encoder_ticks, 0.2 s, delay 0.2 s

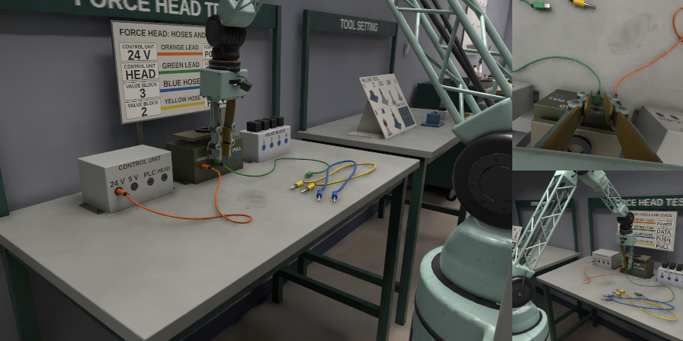R joints 11 32 104 2 40 -15, 784 -139 944, 8 0 -100, -5 100 0, 30. Torso joints 26. Camera -18 689 1234, 60 -74 -29, -78 -63 0
2172,2407,3230,2066,2504,1875,30,26

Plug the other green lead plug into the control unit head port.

2226,2360,3244,2082,2561,1541,30,26
